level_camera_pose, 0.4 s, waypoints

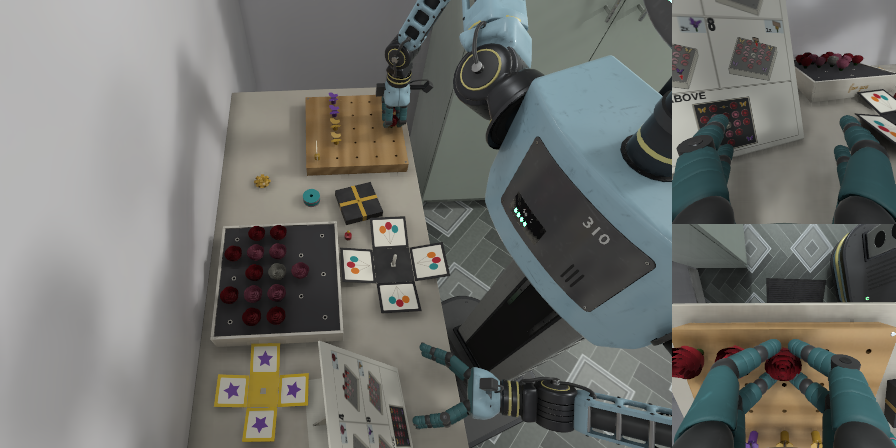R 151 823 850, 0 100 0, 5 0 -100, 6, tips 19 -10 130, 19 12 130, -19 12 129, -19 -14 130. L 163 826 154, -95 26 19, 20 0 98, 112, tips 19 66 131, 19 -66 131, -19 -66 131, -19 66 131. Base. Camera 1642, 0 85 53, 100 1 0
R538706463500600500505500400006t500500500i500500500m500500500r500500500 L541707288405526519520500598112t500500500i500500500m500500500r500500500 B500500500

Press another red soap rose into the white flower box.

R537692461500600500505500400000t500502499i500495498m500496498r500506498
